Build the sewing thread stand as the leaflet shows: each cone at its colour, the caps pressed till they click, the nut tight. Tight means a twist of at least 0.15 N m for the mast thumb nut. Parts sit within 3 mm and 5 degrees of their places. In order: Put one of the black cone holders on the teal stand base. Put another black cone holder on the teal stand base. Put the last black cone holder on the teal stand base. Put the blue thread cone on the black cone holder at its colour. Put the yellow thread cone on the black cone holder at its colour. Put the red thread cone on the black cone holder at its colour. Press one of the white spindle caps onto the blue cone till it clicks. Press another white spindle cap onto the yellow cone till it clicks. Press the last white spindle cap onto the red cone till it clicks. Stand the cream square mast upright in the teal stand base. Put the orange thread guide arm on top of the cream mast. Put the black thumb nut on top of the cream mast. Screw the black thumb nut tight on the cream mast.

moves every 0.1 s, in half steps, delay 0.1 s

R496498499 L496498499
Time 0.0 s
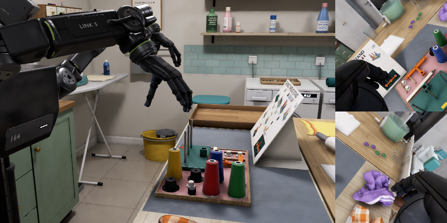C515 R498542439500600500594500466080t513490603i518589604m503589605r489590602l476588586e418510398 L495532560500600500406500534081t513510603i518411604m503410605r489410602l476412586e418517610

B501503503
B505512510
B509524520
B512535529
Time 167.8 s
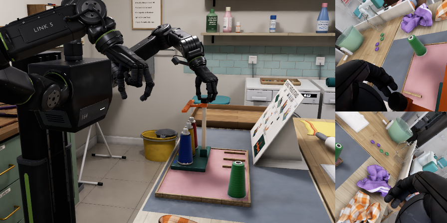C515 R479537439498600493597500475034t513516604i520563606m505563605r492534555l482533550e390520426 L531561544498600501429498571034t513484604i520437605m505437605r492466553l482467547e494510633

L500496500501360496500t499501500r500500502l501501503e496430397
L500498500501360496500e483416371
L498498500503360497500e458402344
L498498502503360497500e443410328
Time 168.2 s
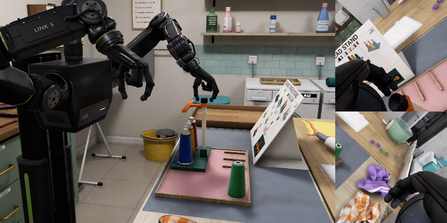C515 R479537439498600492597500475034t513516604i520563606m505563605r492534555l482533550e390520426 L532561543498600500400498496036t512485604i520436605m505436605r492467556l482468550e493498618

L500494502503366497500t500497500i500502500m500502500e449440340
L500494502503408497500t500492500i500508500m500508500
Lt500488500i500511500m500511500
L499500504500488498500t500489500i500511500m500511500
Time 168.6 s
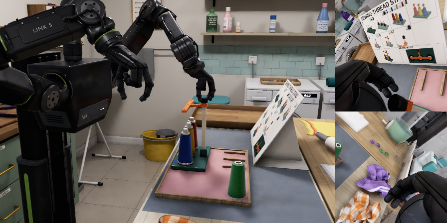C515 R479537438498600493597500475034t513516604i520563606m505563605r492534555l482533550e390520426 L532561543499600500425499434026t512480604i520441605m505441605r492467556l482468550e485486593

L499500506500510500500t501496499i499501499m500501499r500500499
L497500503500550500500t501489496i499502498m500504497r500500498l500500498
L500500502500592500500t502481493i498505498m500507496r500500497e501500580
L498500502500622500500i499508498m500508497l501500498e522528625
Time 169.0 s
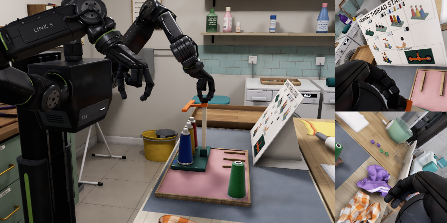C515 R479537439498600493597500475034t513516604i520563606m505563605r492534555l482533550e390520426 L532561543499600500417499444018t513475604i520445604m505444605r492467554l482468549e485486593

L497498503500634500500t500483494i499510497m500510496r500500498l501500498e545568653
L497498505498638500500i499510497r500500498e553602661
L501498506498638500500r500500498l500500498
L501498504496638499500i498509498r500500498l500500498
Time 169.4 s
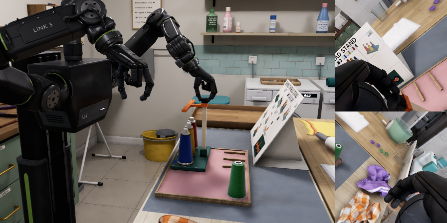C515 R479537439498600493597500475034t513516604i520563606m505563605r492534555l482533550e390520426 L531561543498600501402498520016t514474604i520446605m506445604r492467552l483468547e491495616

L500498502496638499500
L500498502496638499500m499510497r500500498l500499498
L502498502496638499500
L502498502496638499500e539572498
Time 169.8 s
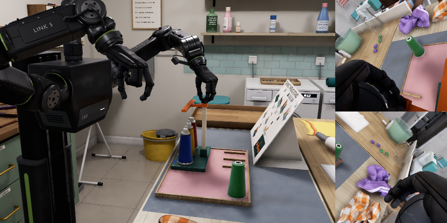C515 R479537439498600493597500475034t513516604i520563606m505563605r492534555l482533550e390520426 L531561543499600502448498585016t514474604i520446605m505445605r492467549l482467544e495511633

L502498502496638501500t499483494r499499499l500499499
L500498502496638501500e550542441
L498498500495632503500t499487496i499507498m500507497
L496498499496592501500t500495499i500502499m500502499r501500500
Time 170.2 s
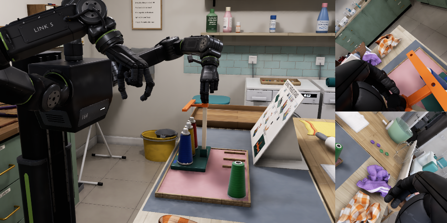C515 R479537439498600492597500475034t513516604i520563606m505563605r492534555l482533550e390520426 L532561544501600502526498596016t513475604i520446605m505445605r491466548l482466543e502522630

L496498499498538502500t500501500i500499500m500499500r501501501l500501501
L496498501500468500500t500501500i500499500m500499500e488488518
L495498503502412500500t500502500i500498500m500498500
L497498503500378500500t500502500i500498500m500498500e454460562
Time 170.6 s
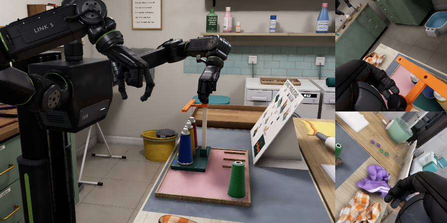C515 R479537439498600493597500475034t513516604i520563606m505563605r492534555l482533550e390520426 L532561543501600501541499591020t513477604i520444605m505443605r492467549l482467544e505524625

L497498503498366500500t500506500i500494500m500494500r500500501
L498498502496362499500t500507500i500494500r500500502l500500503e447426527
L496498499496362499500t499506500i500495500r499499504e458426503
L496496499496362499500m501498500l501501502e474436478
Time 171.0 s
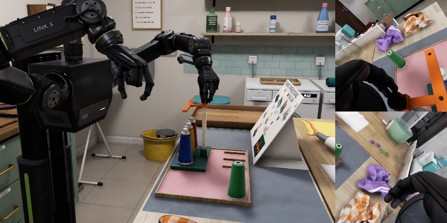C515 R479537439498600492597500475034t513516604i520563606m505563605r492534555l482533550e390520426 L532561544500600502463498593032t513483604i520438605m505438605r492467551l482467546e497516633

L498496500498362498500r499500503l501501502e492444451
L500496500498360498500r500500502l500500501
L500498500499360496500r500500502l500500501e494424394
L500498500501360496500l500500501e479412369
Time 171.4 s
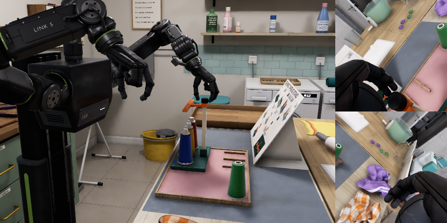C515 R479537439498600492597500475034t513516604i520563606m505563605r492534555l482533550e390520426 L531561543498600500407498536036t513485604i520437605m505436605r492466554l482467548e494505627

L500498500503360497500e462406344
L500496502503360497500l500500501e447416331
L498494502503366497500e445438337
L498494502503406497500
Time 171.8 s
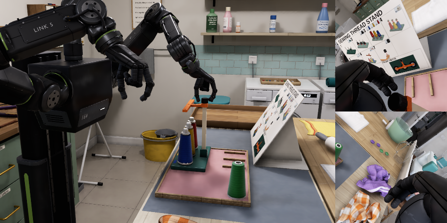C515 R479537439498600492597500475034t513516604i520563606m505563605r492534555l482533550e390520426 L532561543498600499410498456036t513485604i520437605m506436605r492466555l482468549e489490604

L498496502502450498500
L499498504
hold
hold
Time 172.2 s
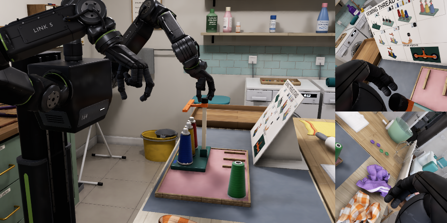C515 R479537439498600493597500475034t513516604i520563606m505563605r492534555l482533550e390520426 L532561543499600500428499430036t513485604i520437605m506436605r492466555l482468550e485486590

L500502502500502498500t500497500i500503500m500503500
L500506502500504500500t500492500i500508500m500508500
L502506502500506500500t500489500i500512500m500512500
L501504504500506500500t500489500i500510500m500511500
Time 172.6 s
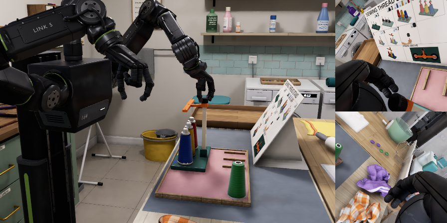C515 R479537439498600493597500475034t513516604i520563606m505563605r492534555l482533550e390520426 L532561543499600500428500431026t513480604i520442605m506442605r492466555l482468550e485486590

L499500504498506500500t501493499i499504499m500504499
L497500503498510500500t502481493i498508497m499507496r500500498l500499499
L498500502500526500500t504469485i498513494m499513492l501500498e497496516
L500500502500542500500t503469485i498515494m499515493r500500497l501499498
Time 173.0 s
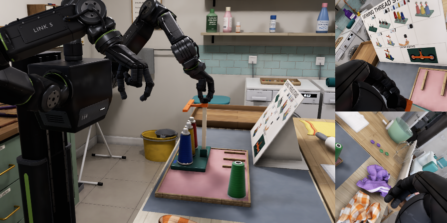C515 R479537439498600493597500475034t513516604i520563606m505563605r492534555l482533550e390520426 L532562543499600500424500435016t513475604i519446605m505446605r492466554l482467549e485486591

L497498503500554500500t503469485i498518493m499517492l501499498
L497498503500558500500r500500498l500500498
L497498503500558500500i497518493r500500498l500500498e517516565
L499498504498558500500m502515493r500500498l500500498
